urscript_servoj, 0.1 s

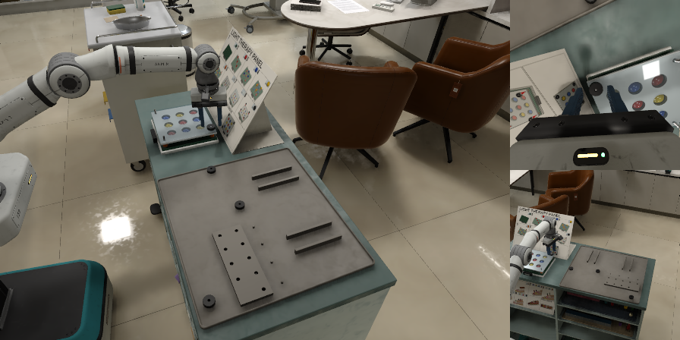R joints -9 59 39 0 82 106, 786 112 83, 0 0 -100, -99 12 0, 46. Torso joints 455. Base. Camera 691 -918 781, 18 73 -66, 97 -22 1
servoj([-0.1539, 1.0269, 0.6823, -0.0038, 1.4306, 1.8440])
rq_move(149)
set_torso([0.455])
set_base([0.000, 0.000, 0.0000])

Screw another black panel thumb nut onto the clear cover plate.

servoj([-0.1417, 1.0109, 0.6669, -0.0037, 1.4621, 1.6959])
set_base([0.000, 0.000, 0.0001])
